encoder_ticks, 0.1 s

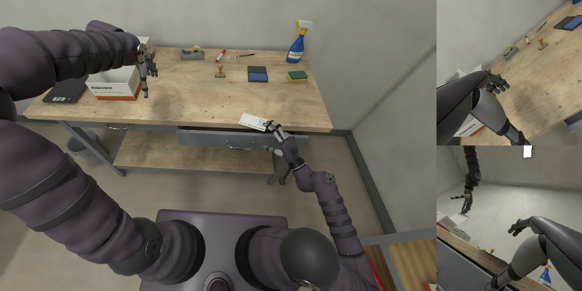R joints 112 112 83 137 -29 17 -95, 508 -182 165, 77 58 -28, 22 17 96, 114, tips 22 -21 139, 24 109 140, 6 110 140, -8 32 71, -23 31 65. L joints -3 11 -3 105 -33 30 17, 622 312 329, 0 0 -100, -100 0 0, 114, tips 15 24 137, 21 -109 141, 4 -109 141, -13 -110 136, -28 -111 118. Torso joints 504. Camera 42 4 789, 55 3 -84, 6 -100 0
3321,3324,2990,3601,1721,2244,964,114,22,-21,139,24,109,140,6,110,140,-8,32,71,-23,31,65,2014,2168,2018,3242,1675,2391,2246,114,15,24,137,21,-109,141,4,-109,141,-13,-110,136,-28,-111,118,504

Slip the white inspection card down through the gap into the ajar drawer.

3319,3325,2989,3600,1720,2244,963,106,15,-12,140,24,100,140,6,102,140,-9,33,71,-22,31,63,2014,2169,2018,3241,1675,2391,2246,114,15,24,137,21,-109,141,4,-109,141,-13,-110,136,-28,-111,118,504
